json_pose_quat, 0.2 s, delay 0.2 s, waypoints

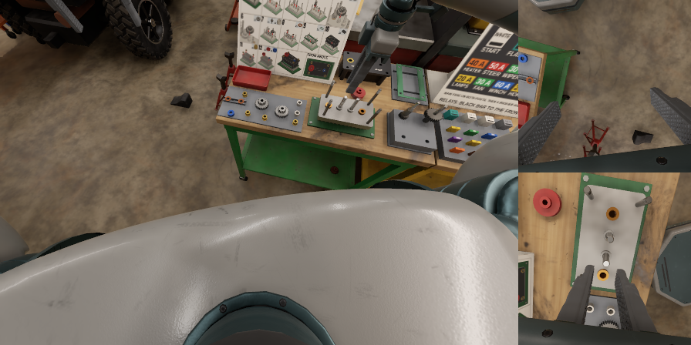R 508 -379 142, 0 0 -100, -92 40 0, 31. L 657 266 295, 0 0 -100, 0 100 0, 128. Head -10 69. Camera 110 -11 553, 35 -6 -93, -17 -98 0
{"right": {"position": [0.508, -0.379, 0.142], "rotation": [0.000, -0.546, 0.838, 0.002], "gripper": 0.031}, "left": {"position": [0.657, 0.266, 0.295], "rotation": [0.001, 0.000, -1.000, -0.001], "gripper": 0.128}, "head": [-0.176, 1.201]}

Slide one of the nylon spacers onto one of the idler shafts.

{"right": {"position": [0.554, -0.298, 0.135], "rotation": [0.000, -0.545, 0.838, -0.001]}, "left": {"position": [0.657, 0.267, 0.294]}, "head": [-0.186, 1.192]}
